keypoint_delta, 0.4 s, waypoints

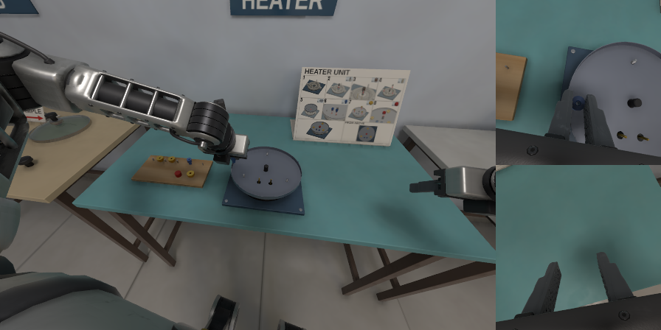R 405 295 224, 13 82 56, 97 0 -23, 45. L -44 320 372, 12 82 56, 98 0 -20, 15. Base. Head 17 44. Camera 1250, 0 70 72, 100 0 0

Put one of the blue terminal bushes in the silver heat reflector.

R500500500496500501505500499 L559502459519500489533500498 B500500500
